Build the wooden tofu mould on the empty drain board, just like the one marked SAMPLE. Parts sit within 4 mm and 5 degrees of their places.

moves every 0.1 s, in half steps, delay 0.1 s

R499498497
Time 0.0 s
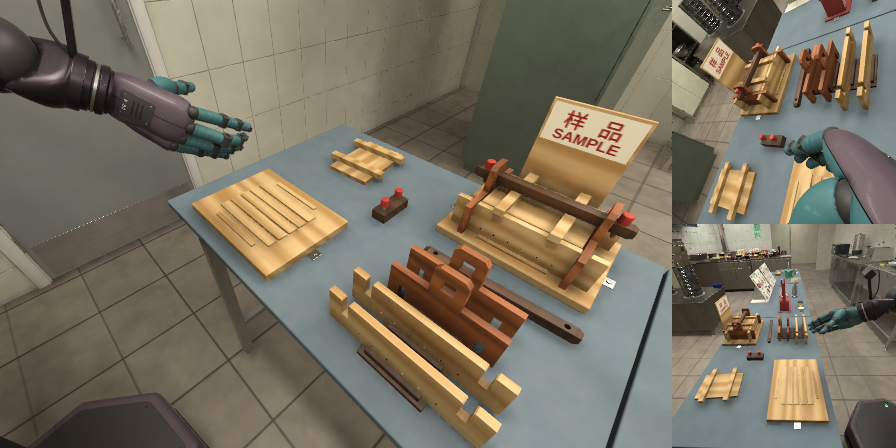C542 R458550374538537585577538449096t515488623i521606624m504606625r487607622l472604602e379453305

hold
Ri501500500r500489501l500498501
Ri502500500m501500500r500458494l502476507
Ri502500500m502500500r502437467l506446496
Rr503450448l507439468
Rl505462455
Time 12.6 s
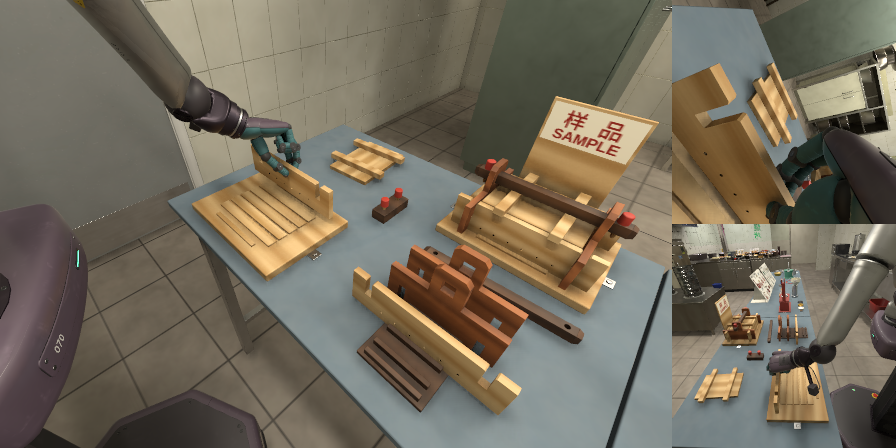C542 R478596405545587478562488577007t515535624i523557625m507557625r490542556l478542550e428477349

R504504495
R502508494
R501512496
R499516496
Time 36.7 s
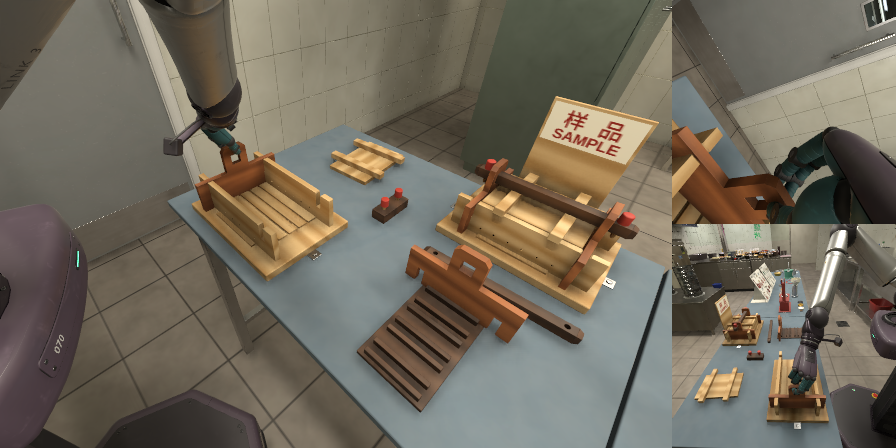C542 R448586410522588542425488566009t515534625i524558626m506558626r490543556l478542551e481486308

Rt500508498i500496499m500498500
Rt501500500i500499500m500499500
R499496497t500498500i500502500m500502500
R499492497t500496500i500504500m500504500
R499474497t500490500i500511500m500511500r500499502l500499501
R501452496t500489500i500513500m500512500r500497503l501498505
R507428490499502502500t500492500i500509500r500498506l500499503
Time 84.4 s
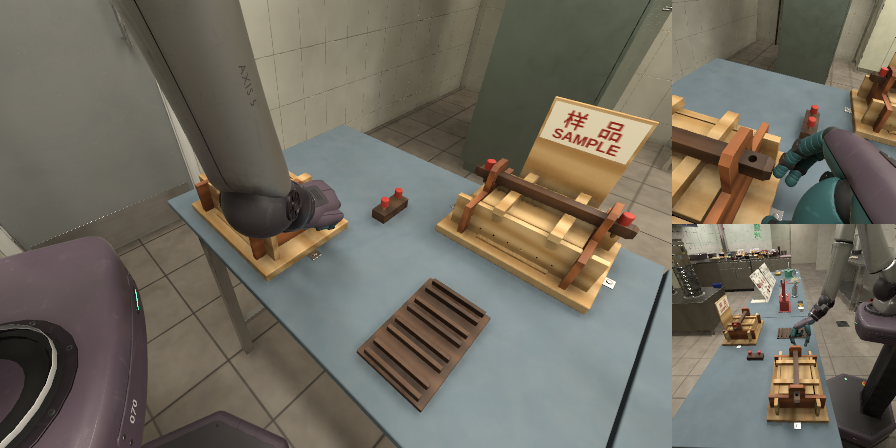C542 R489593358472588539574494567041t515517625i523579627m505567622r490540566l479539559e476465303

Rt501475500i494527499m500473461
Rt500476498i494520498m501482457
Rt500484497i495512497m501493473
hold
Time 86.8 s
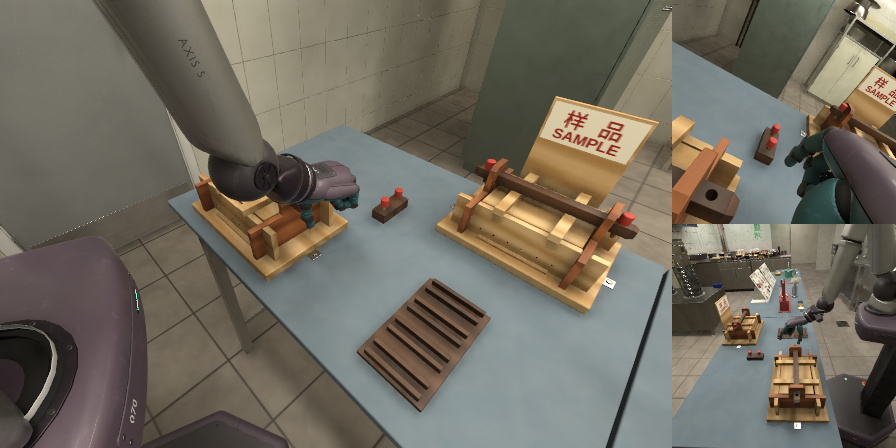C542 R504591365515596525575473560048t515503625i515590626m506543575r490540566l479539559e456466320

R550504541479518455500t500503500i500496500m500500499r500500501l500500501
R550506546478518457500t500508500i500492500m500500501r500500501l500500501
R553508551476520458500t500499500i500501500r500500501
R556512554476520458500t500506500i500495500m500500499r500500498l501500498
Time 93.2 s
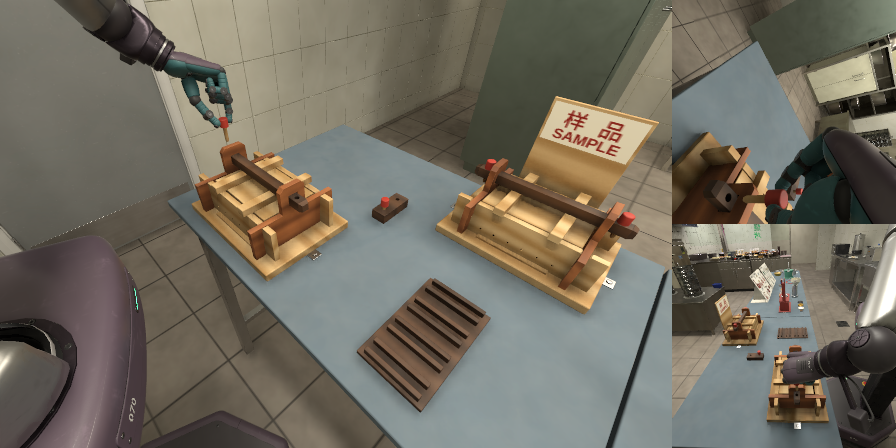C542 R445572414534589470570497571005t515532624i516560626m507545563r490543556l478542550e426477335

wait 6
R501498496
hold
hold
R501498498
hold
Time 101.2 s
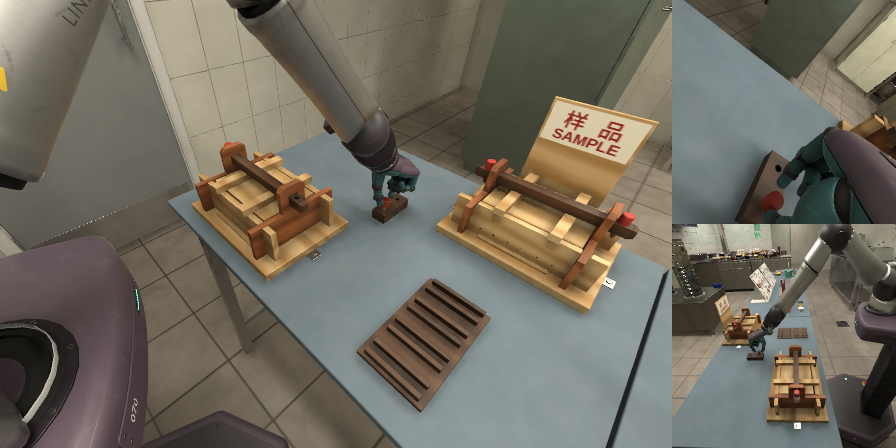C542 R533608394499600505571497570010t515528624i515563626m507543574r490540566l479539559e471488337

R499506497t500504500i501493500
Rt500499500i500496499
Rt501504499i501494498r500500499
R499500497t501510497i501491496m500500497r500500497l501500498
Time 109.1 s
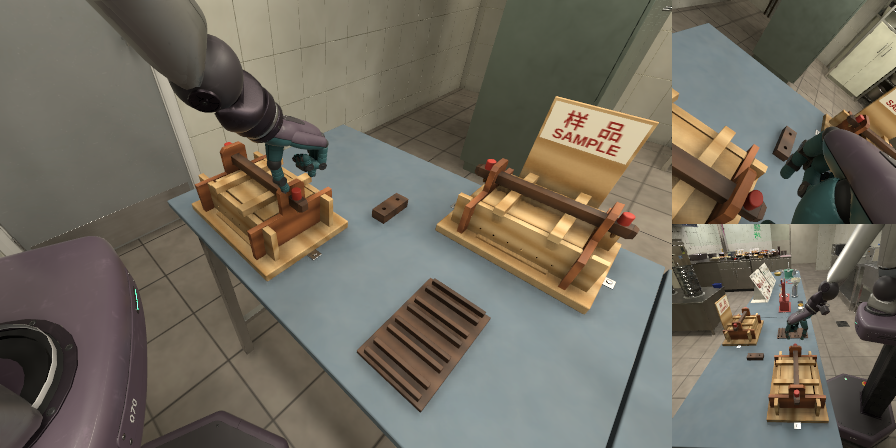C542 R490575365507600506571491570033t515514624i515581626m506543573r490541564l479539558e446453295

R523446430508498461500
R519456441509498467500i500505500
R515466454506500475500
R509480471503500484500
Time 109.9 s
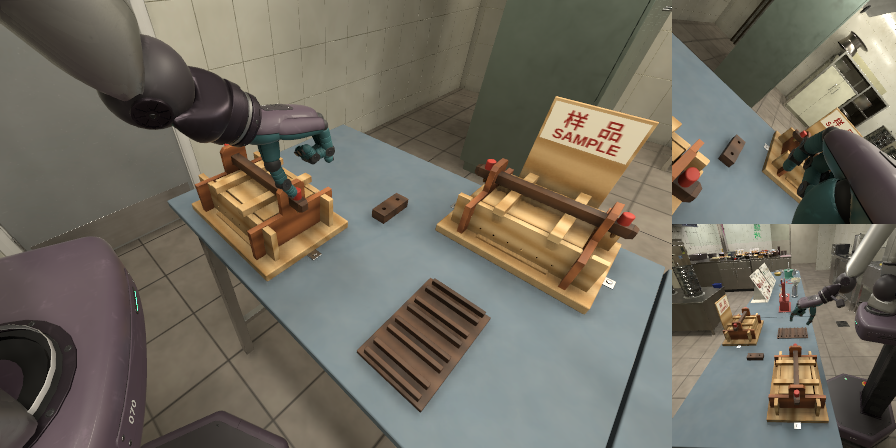C542 R495565353531594512565470569043t515507624i515587625m506543574r490540566l478539559e442450283

R501500498
hold
hold
hold
hold
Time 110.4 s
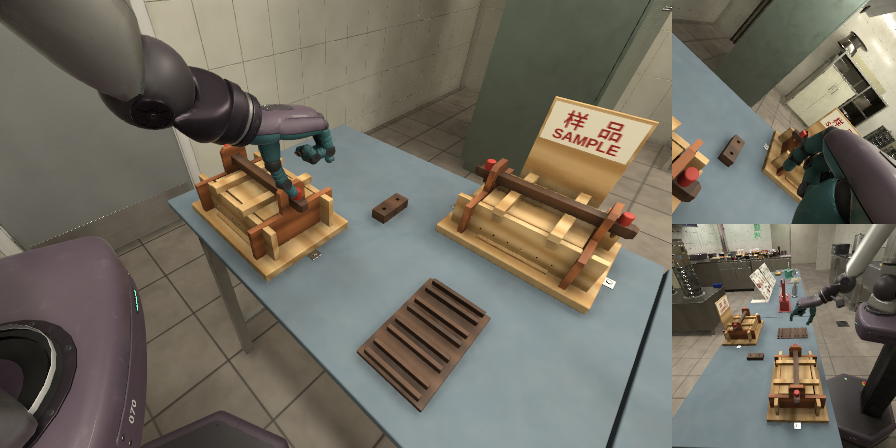C542 R495565353531594512565470569043t515507624i515587625m506543574r490540566l478539559e442450283

hold
hold
hold
hold
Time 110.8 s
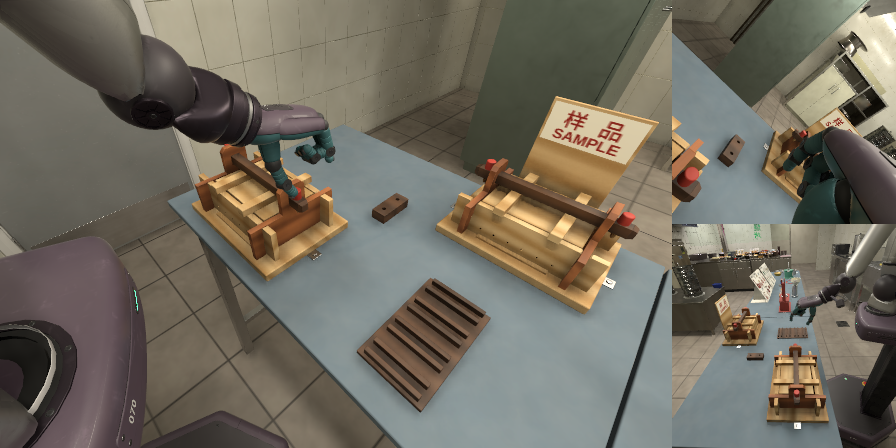C542 R495565353531594512565470569043t515507624i515587625m506543574r490540566l478539559e442450283

hold
hold
hold
hold
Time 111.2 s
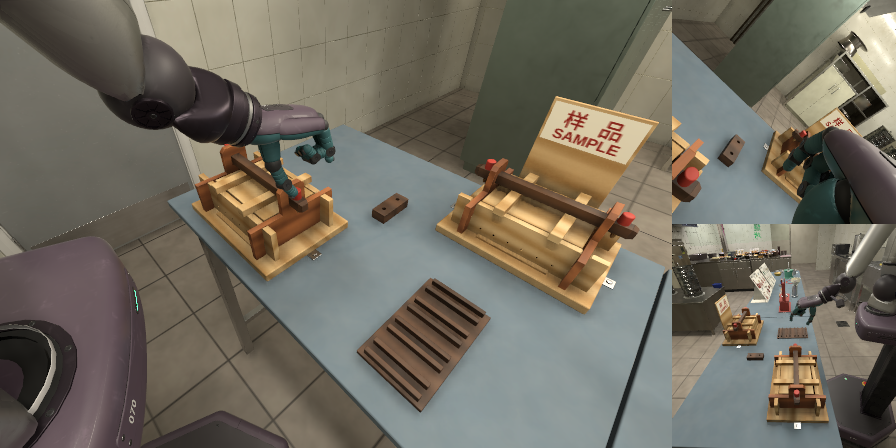C542 R495565353531594512565470569043t515507624i515587625m506543574r490540566l478539559e442450283

done
